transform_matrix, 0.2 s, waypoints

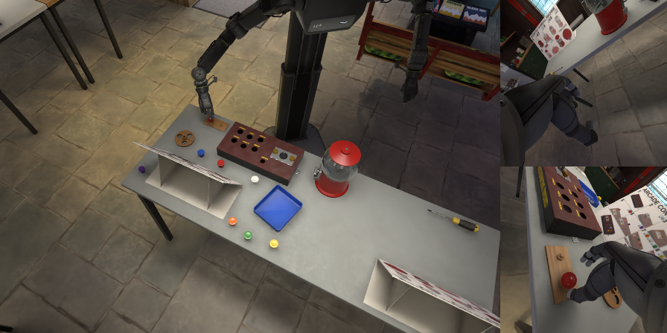R 124 -560 870, 2 0 -100, 100 10 2, 56, tips 13 5 105, 20 74 105, 5 74 105, -9 34 56, -18 33 50. L 306 374 953, 0 0 -100, -94 35 0, 33, tips 13 -8 92, 13 -70 93, 5 -37 62, -8 -34 55, -18 -33 50. Base. Camera 1244 -587 2090, -53 11 -84, 21 98 0
right matrix: -0.096 0.995 0.020 0.124 0.995 0.096 0.002 -0.560 0.000 0.021 -1.000 0.870; gripper: 0.056; thumb: 0.013 0.005 0.105; index: 0.020 0.074 0.105; middle: 0.005 0.074 0.105; ring: -0.009 0.034 0.056; little: -0.018 0.033 0.050
left matrix: -0.347 -0.938 -0.004 0.306 -0.938 0.347 -0.001 0.374 0.002 0.003 -1.000 0.953; gripper: 0.033; thumb: 0.013 -0.008 0.092; index: 0.013 -0.070 0.093; middle: 0.005 -0.037 0.062; ring: -0.008 -0.034 0.055; little: -0.018 -0.033 0.050
base: 0.000 0.000 0.000

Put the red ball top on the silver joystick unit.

right matrix: -0.095 0.995 0.019 0.125 0.995 0.095 0.002 -0.560 0.000 0.019 -1.000 0.857; gripper: 0.054; thumb: 0.013 0.008 0.105; index: 0.020 0.073 0.105; middle: 0.005 0.073 0.105; ring: -0.009 0.034 0.055
left matrix: -0.347 -0.938 -0.005 0.306 -0.938 0.347 -0.001 0.374 0.003 0.004 -1.000 0.953; thumb: 0.012 -0.008 0.092; index: 0.013 -0.070 0.092
